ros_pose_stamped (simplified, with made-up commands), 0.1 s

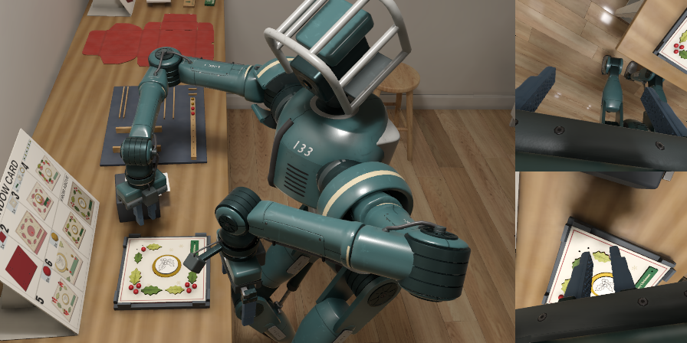R 429 -142 95, 0 0 -100, -93 -36 0, 23. L 324 263 259, 0 0 -100, 0 -100 0, 110. Base. Camera 527 853 1084, -28 -71 -65, -94 33 4
right_pose: {position: {x: 0.4294, y: -0.1421, z: 0.0946}, orientation: {x: 0.824, y: -0.566, z: 0.001, w: 0.000}}
right_gripper: {position: 0.0229}
left_pose: {position: {x: 0.3235, y: 0.2630, z: 0.2592}, orientation: {x: 1.000, y: 0.000, z: 0.000, w: 0.001}}
left_gripper: {position: 0.1100}
base: {forward: 0.0000, left: 0.0000, turn_left: 0.000}

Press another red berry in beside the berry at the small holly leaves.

right_pose: {position: {x: 0.3988, y: -0.2035, z: 0.1066}, orientation: {x: 0.804, y: -0.595, z: -0.002, w: 0.004}}
left_pose: {position: {x: 0.3232, y: 0.2626, z: 0.2591}, orientation: {x: 1.000, y: 0.000, z: 0.000, w: 0.000}}
base: {forward: -0.0001, left: -0.0002, turn_left: 0.000}
